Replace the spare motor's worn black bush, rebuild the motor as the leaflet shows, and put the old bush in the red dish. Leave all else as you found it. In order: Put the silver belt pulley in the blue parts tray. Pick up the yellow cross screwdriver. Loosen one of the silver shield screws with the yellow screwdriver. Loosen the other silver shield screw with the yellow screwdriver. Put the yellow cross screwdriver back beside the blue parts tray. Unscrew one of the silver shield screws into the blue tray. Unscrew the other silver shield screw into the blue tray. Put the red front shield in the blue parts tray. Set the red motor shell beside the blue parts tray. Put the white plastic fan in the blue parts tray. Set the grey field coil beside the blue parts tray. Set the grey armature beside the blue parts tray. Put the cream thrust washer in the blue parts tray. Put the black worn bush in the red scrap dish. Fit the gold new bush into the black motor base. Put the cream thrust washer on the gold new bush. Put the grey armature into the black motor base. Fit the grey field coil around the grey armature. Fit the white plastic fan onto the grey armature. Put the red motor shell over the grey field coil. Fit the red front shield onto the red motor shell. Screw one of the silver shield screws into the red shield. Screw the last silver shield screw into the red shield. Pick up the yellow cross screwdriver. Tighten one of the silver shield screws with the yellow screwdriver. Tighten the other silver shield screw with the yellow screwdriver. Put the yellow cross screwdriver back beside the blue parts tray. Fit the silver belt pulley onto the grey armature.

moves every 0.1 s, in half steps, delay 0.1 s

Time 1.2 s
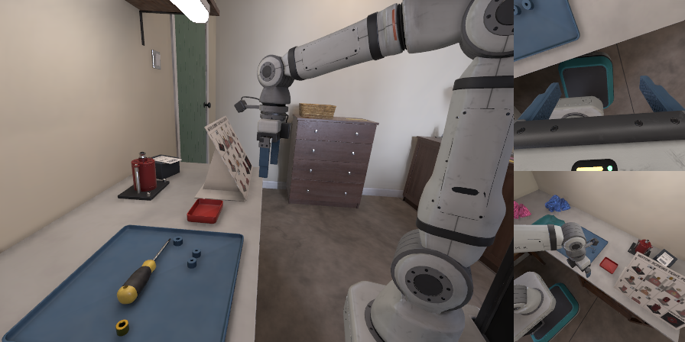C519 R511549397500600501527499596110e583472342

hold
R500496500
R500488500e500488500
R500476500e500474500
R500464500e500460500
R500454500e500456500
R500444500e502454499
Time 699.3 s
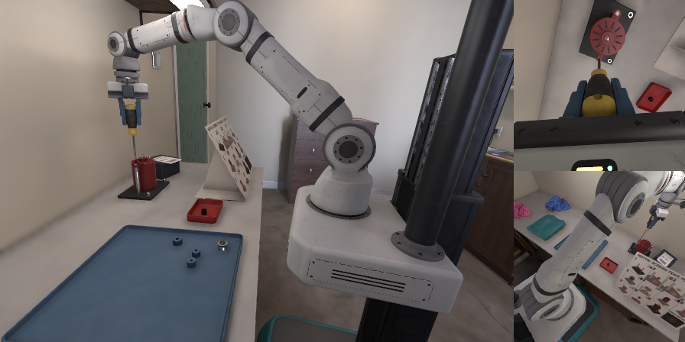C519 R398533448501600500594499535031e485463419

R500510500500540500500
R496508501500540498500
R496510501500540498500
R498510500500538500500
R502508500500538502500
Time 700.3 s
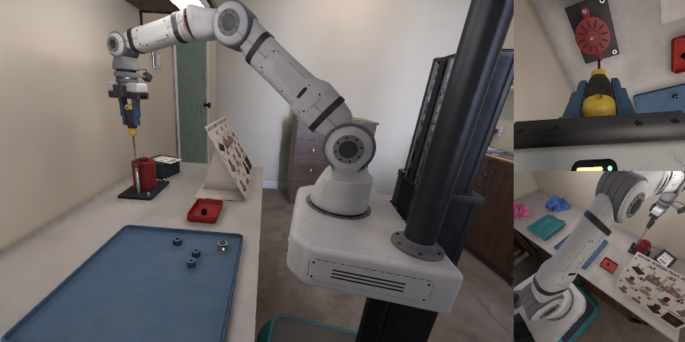C519 R397533448500600500595500469031e485462419

R500508502498540500500
R500510502498540500500
R498510500500540500500
R500510500500538500500
R496508501500538498500
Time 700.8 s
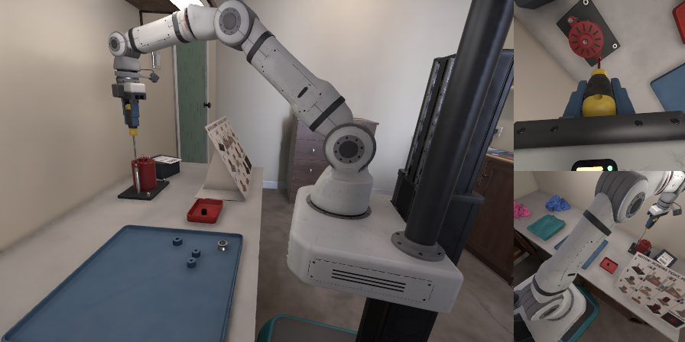C519 R397533448500600499579500439031e485462419

R498510500500540500500
R500510500500540500500
R502508500500540502500
R500508500500538500500
R496510501500538498500
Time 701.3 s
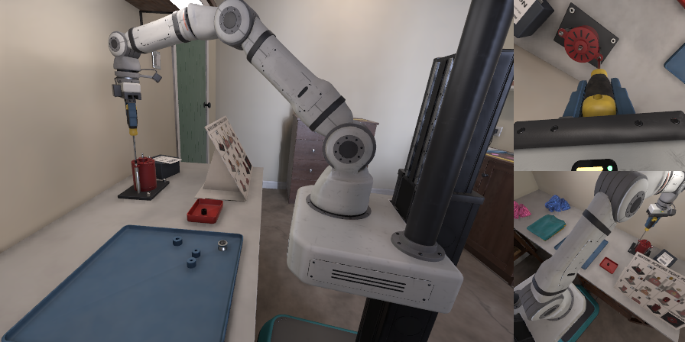C519 R397533448499600499554500416031e485462419

R500510500500540500500
R500510500500540500500
R500504500500530500500
R498498500500510498500
R500498500500496500500
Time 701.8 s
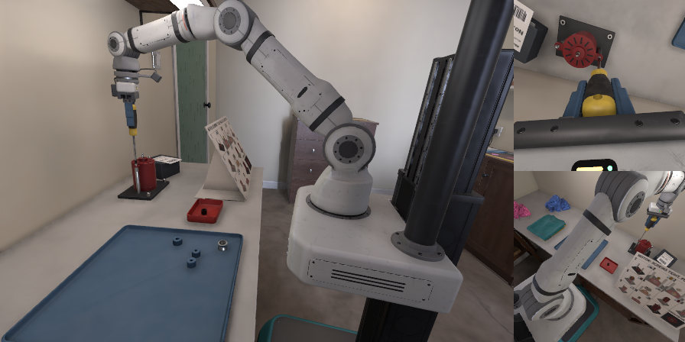C519 R397533448500600500531500405031e485462418

R500496500500492500500
R500496500500494500500
R500494500500496500500
hold
R502494500
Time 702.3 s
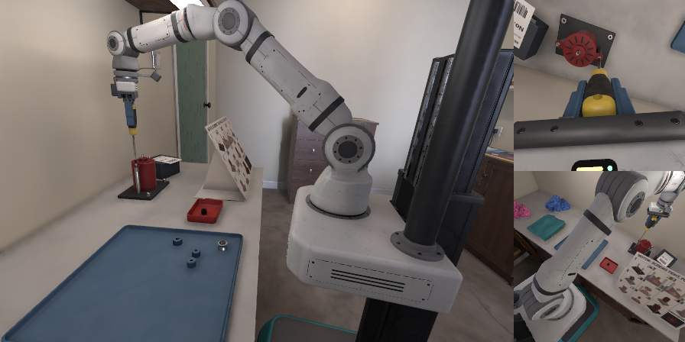C519 R397532448499600499536500407031e485462418

hold
R500496500
hold
hold
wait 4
R500498502498500500500
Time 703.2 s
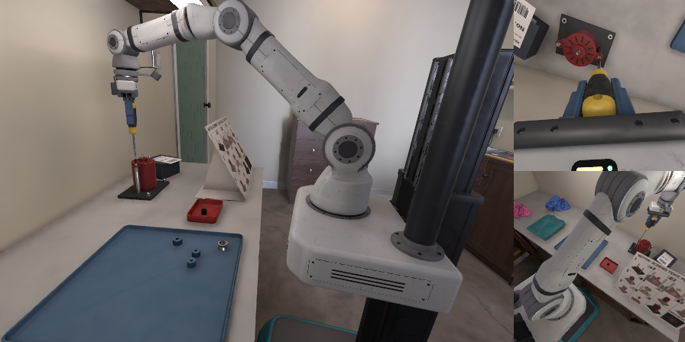C519 R396532448499600499536500407031e485462418

R500498502498480500500
R502498500500444500500
R502500500500414500500
R500498500500404500500
R500500502500404500500
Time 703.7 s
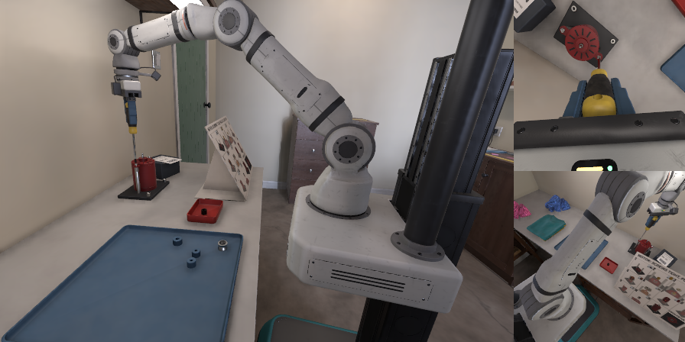C519 R397531448500600499576499435031e485462419

R500500500500404500500
R502498498500402500500
R500498500500402500500
R500498500500404500500
R502500500500404500500
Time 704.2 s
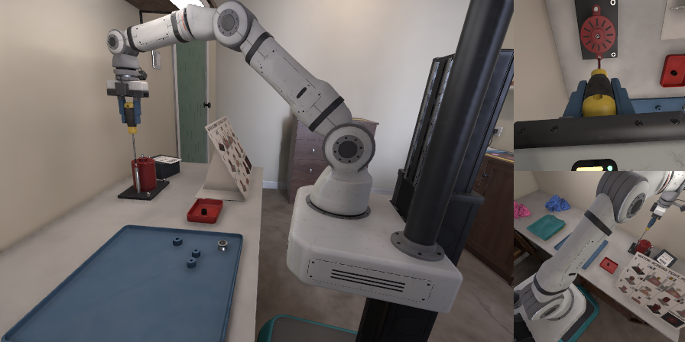C519 R397531448501600499599499515031e484463419

R502498500500404500500
R502498500500402500500
R500498500500402500500
R500500500500402500500
R502500502500404502500
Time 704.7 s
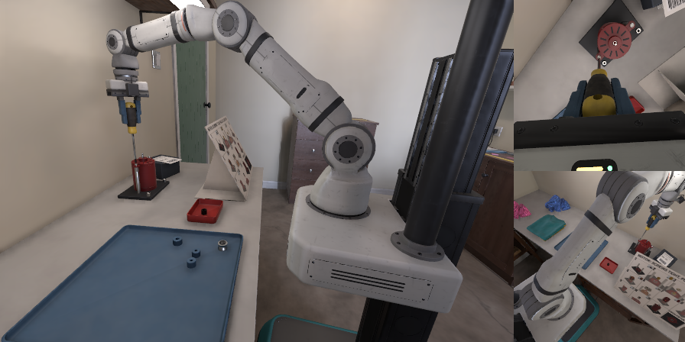C519 R398531449501600500554499584031e484463419

R504500501500404502500
R500498500500404500500
R500498500500402500500
R500500500500402500500
R500498502500402500500
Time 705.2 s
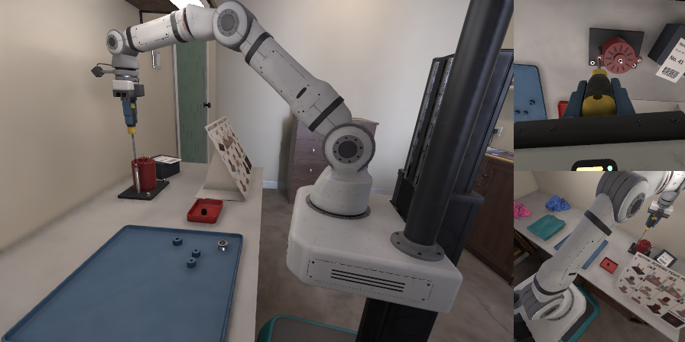C519 R398532449500600500472500596031e485463419

R500498498502404500500
R497500496502404500500
R502498500500404502500
R504498501500402502500
R500500502500402500500
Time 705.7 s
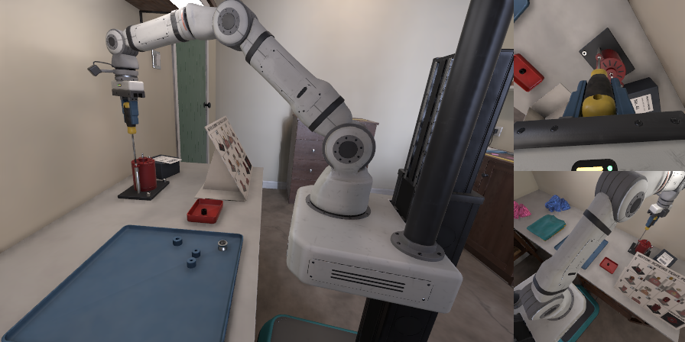C519 R398531450499600501409499542031e485462418

R500498500500402500500
R498498500500404500500
R500498500500404500500
R500500500500424500500
R500500500500458500500
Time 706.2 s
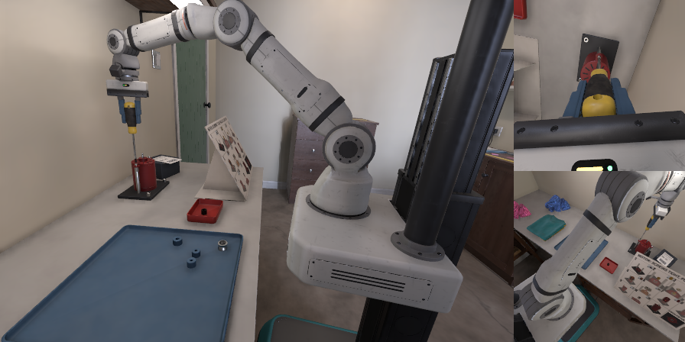C519 R397531450499600500407499463031e485462418

hold
hold
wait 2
R500500500
R500502500
R500506500
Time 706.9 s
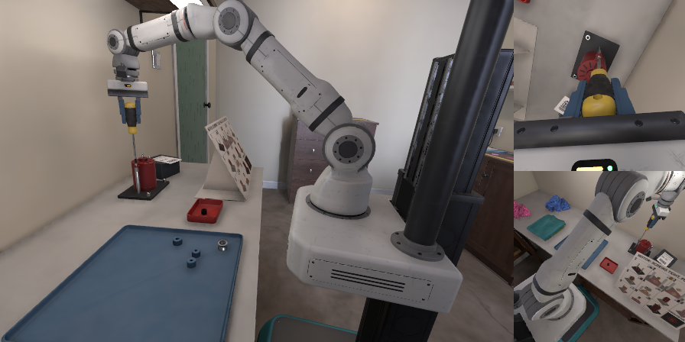C519 R397531450499600500409499458031e485462419

R502506500
R502506500
R500504500
R500506500
hold
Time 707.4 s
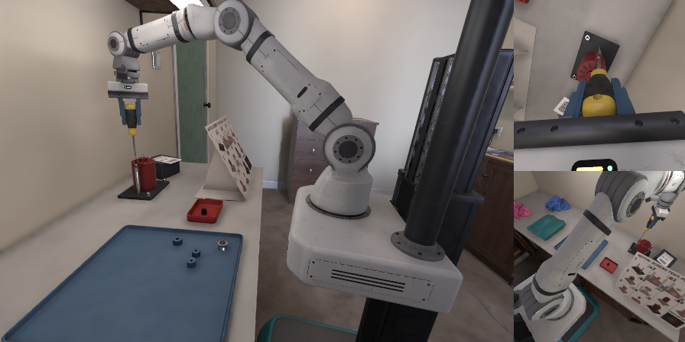C519 R397533450499600500409499458031e485462419

hold
hold
R500504500
hold
R500506500
R500508500
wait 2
R500510500500512500500
R500510500500536500500
R502508500500554500500
R502508500500562500500
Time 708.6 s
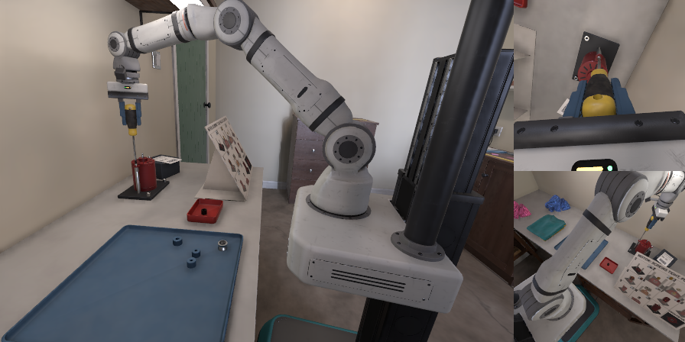C519 R397533450498600500404498473031e485462418

R498508500500562498500
R498508500500562498500
R498508500500562498500
R502510500500564500500
R502508500500564500500
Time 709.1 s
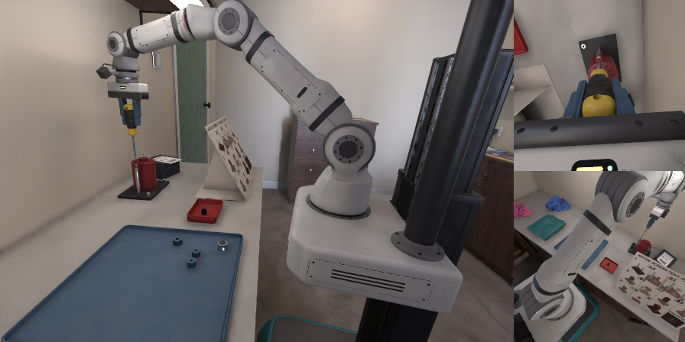C519 R397533450499600501403499526031e485462418

R502508500500562500500
R498510500500562498500
R500510502498562498500
R498510502498562498500
R502510500500562500500
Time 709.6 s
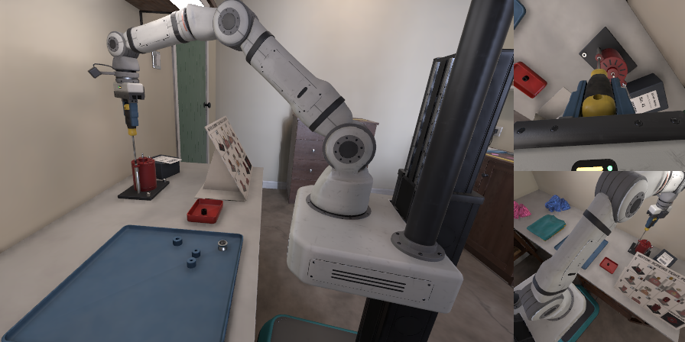C519 R398533450499600501431499572031e485462419

R500508500500564498500
R498510500500564498500
R498510498500562498500
R502510500500562500500
R502510500500562500500
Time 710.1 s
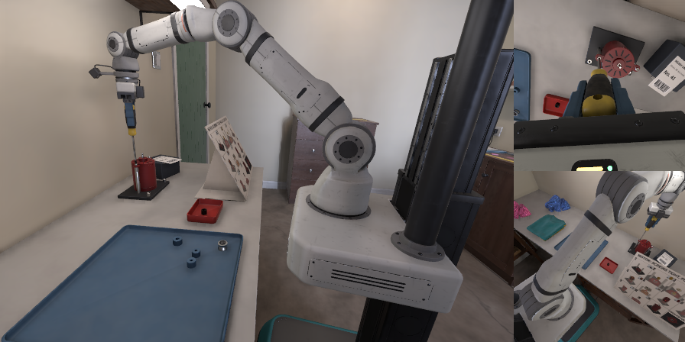C519 R398533449500600501478499598031e485463419

R498508502498562498500
R498510498500562498500
R502510498500564500500
R502510500500564500500
R498508502498562498500
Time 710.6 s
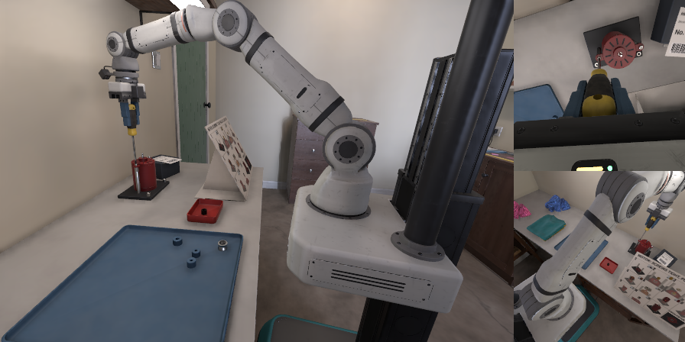C519 R399533449500600501532499595031e485462419

R498510500498562498500
R502510498500562500500
R500510498500562500500
R498508502498562498500
R498510502498564498500
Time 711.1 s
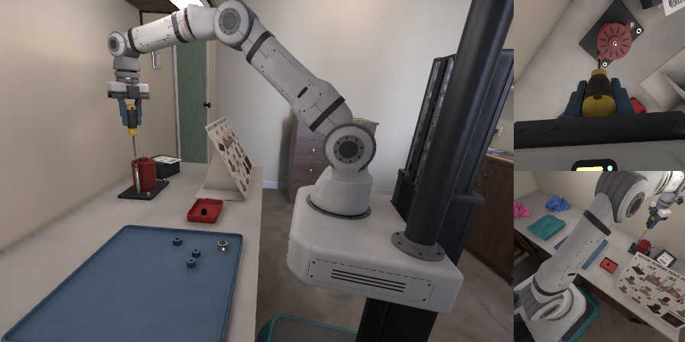C519 R398533448500600500576499565031e484463419

R500510498500564500500
R502510500500562500500
R498510498500562498500
R498510502498562498500
R500510498500562500500
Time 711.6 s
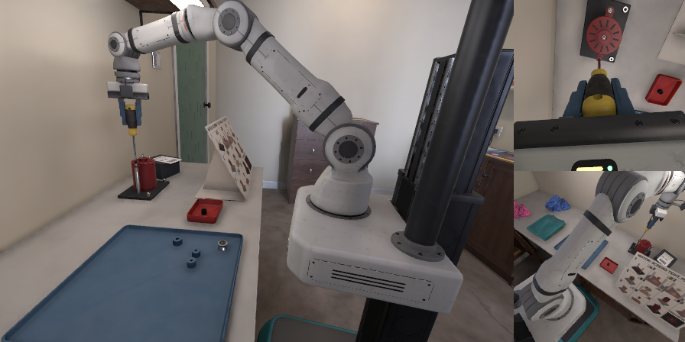C519 R398533448501600499599500516031e484463419

R500510500500564500500
R500510498500564500500
R498510502498562498500
R500510502498562500500
R500510502498562500500
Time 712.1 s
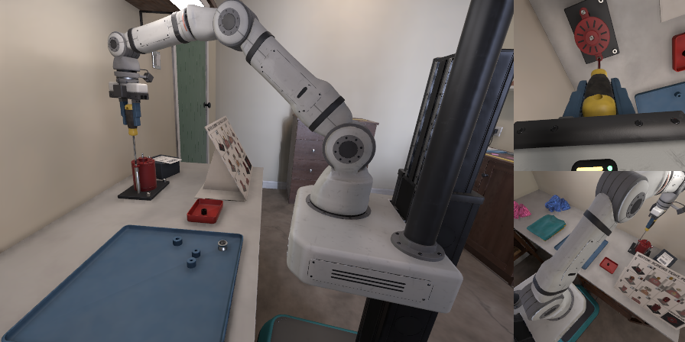C519 R397533448500600499593500463031e485462419

R500510500500562500500
R498510500500562498500
R498510500500564498500
R498510500500564498500
R500510500500562500500
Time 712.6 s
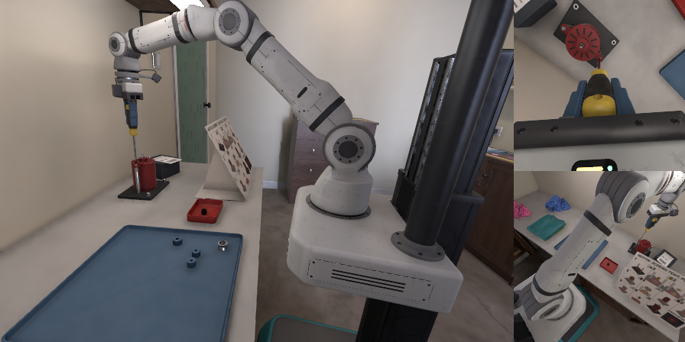C519 R397533448499600498560499420031e485462419

R500504500500546500500
R500498500500520500500
R500498500500500500500
R500498500500492500500
R500496500500492500500
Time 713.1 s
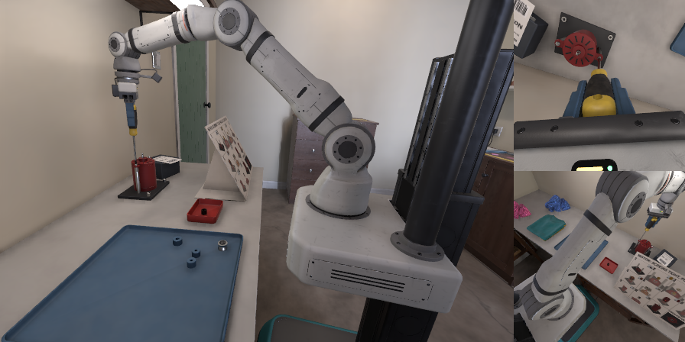C519 R397533448499600499539499408031e485462419

R500496500
R500494500
R502494500
R502494500
hold
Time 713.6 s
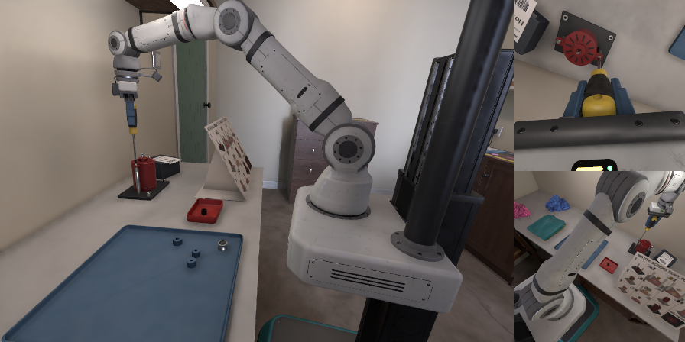C519 R397532448499600499542499409031e485462419

R500498500
hold
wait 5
R500498500500494500500
R500498500500464500500
R500500500500432500500
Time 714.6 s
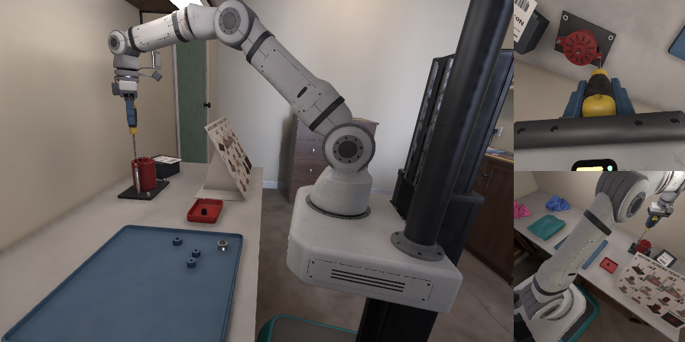C519 R397532448499600499545499411031e485462419

R500500500500414500500
R502500500500410500500
R502498500500408500500
R500498500500408500500
R500500500500410500500
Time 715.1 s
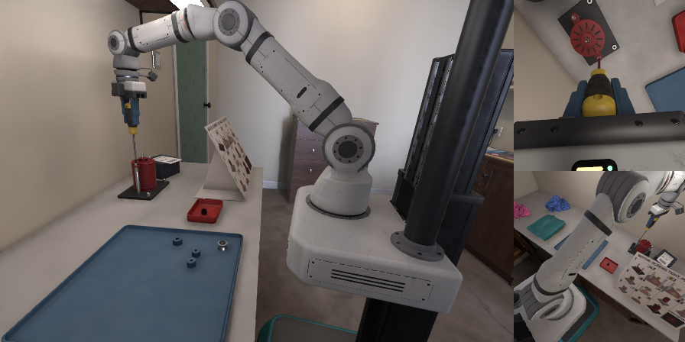C519 R397532448500600499594499467031e485463419

R500500500500410500500
R504498499500408502500
R504498499500408502500
R502498500500410500500
R502500498502410500500
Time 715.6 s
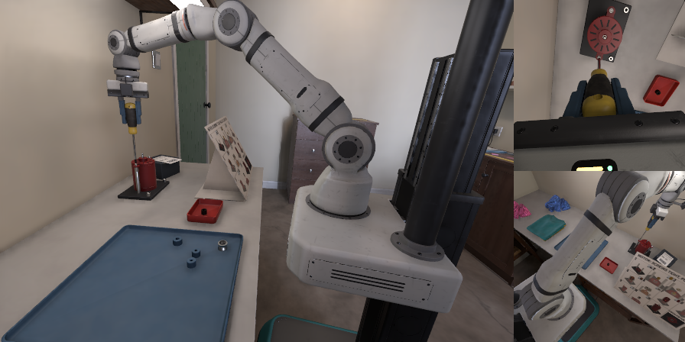C519 R398532448500600499590500544031e485462419

R500500502500408500500
R500498500500408500500
R500498502500410500500
R500500498502410500500
R500498500500408500500
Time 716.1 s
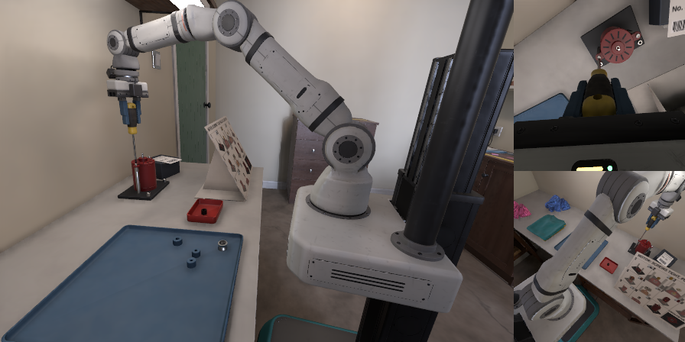C519 R398532449501600500531500595031e485463419

R500498500500408500500
R500500500500408500500
R502498500500414502500
R500498500500444500500
hold
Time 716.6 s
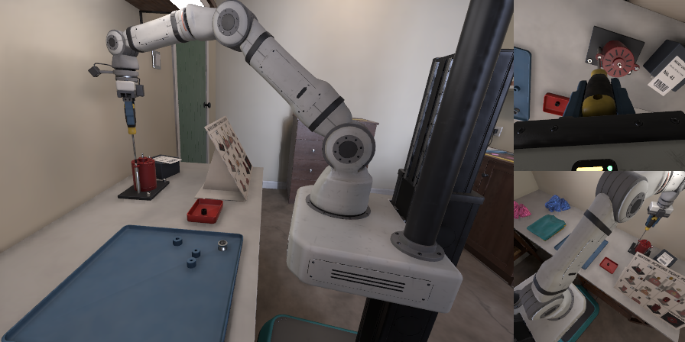C519 R398532449500600501455499589031e485462419

hold
hold
hold
hold
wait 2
R500502500
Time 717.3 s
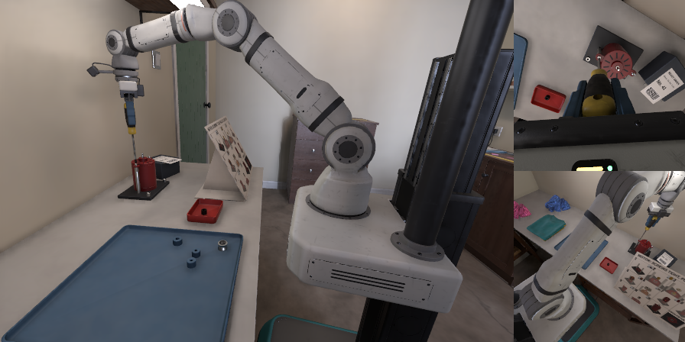C519 R398532450500600501452499588031e484463419

R500504500
R500506500
R500504500
R500506500
R500506500
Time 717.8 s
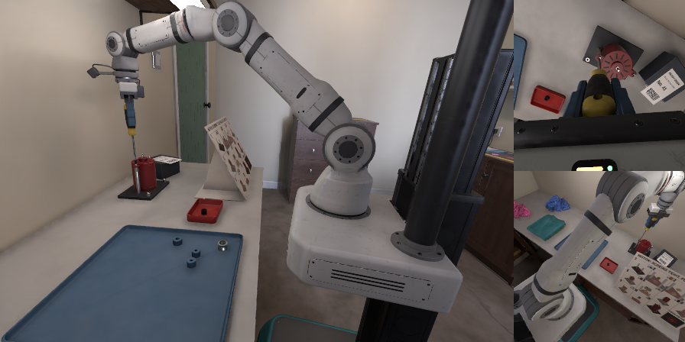C519 R398533450500600501452499588031e484463419

hold
hold
hold
hold
hold
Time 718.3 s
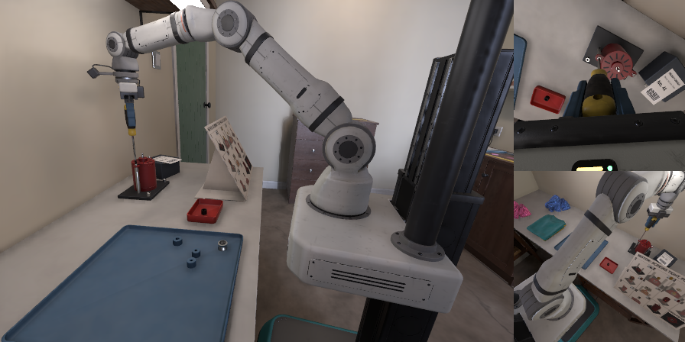C519 R398533450500600501452499588031e484463419

hold
R500506500
R500508500
hold
R502508500500510500500
R502510500500532500500
R502510500500550500500
R498510500500558498500
R498510500500558498500
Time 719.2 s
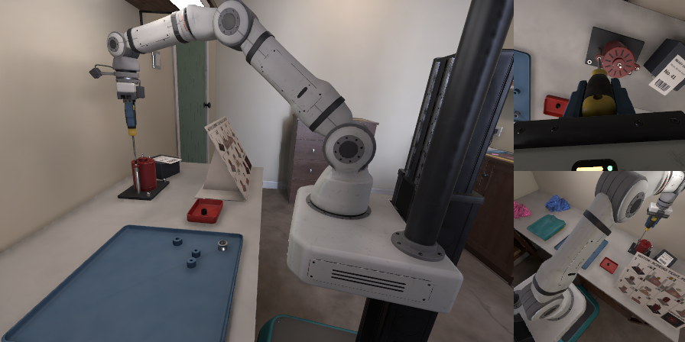C519 R398533449500600501479499598031e484463419

R502510500500558500500
R500510500500558500500
R502510502498558500500
R498510502498558498500
R502510500500558500500
